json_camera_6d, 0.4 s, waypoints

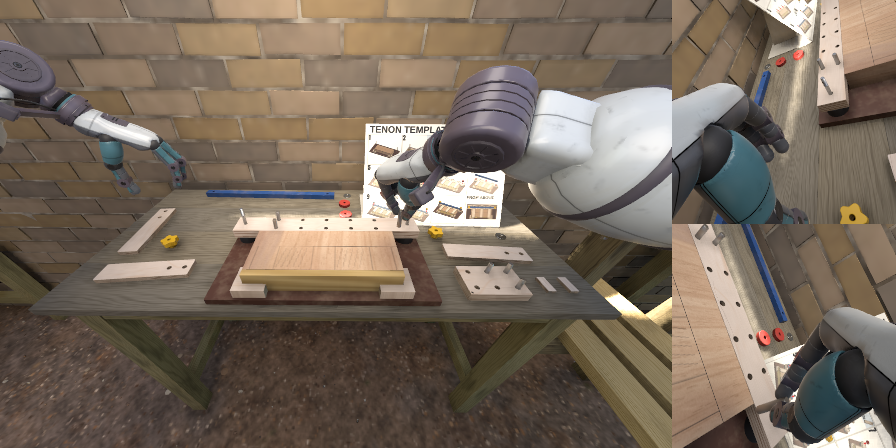R 141 -30 486, 26 60 76, -56 -55 62, 0, tips 21 46 153, 24 70 154, 9 55 79. L -444 -100 552, -1 80 60, -90 26 -35, 68, tips 21 -14 153, 29 -102 155, 6 -102 155. Camera 426, 0 -80 -60
{"right": {"position": [0.141, -0.030, 0.486], "rotation": [-0.787, 0.585, -0.196, -0.562, -0.547, 0.620], "gripper": 0.000, "thumb": [0.021, 0.046, 0.153], "index": [0.024, 0.070, 0.154], "middle": [0.009, 0.055, 0.079]}, "left": {"position": [-0.444, -0.100, 0.552], "rotation": [0.441, 0.544, -0.714, -0.898, 0.262, -0.354], "gripper": 0.068, "thumb": [0.021, -0.014, 0.153], "index": [0.029, -0.102, 0.155], "middle": [0.006, -0.102, 0.155]}}

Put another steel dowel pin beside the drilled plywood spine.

{"right": {"position": [0.005, -0.071, 0.553], "rotation": [-0.786, 0.587, -0.194, -0.563, -0.551, 0.616], "gripper": 0.000, "thumb": [0.026, 0.064, 0.147], "index": [0.027, 0.053, 0.148], "middle": [0.009, 0.055, 0.079]}, "left": {"position": [-0.444, -0.100, 0.552], "rotation": [0.440, 0.544, -0.714, -0.898, 0.264, -0.353], "gripper": 0.069, "thumb": [0.021, -0.013, 0.153], "index": [0.029, -0.102, 0.155], "middle": [0.006, -0.102, 0.155]}}
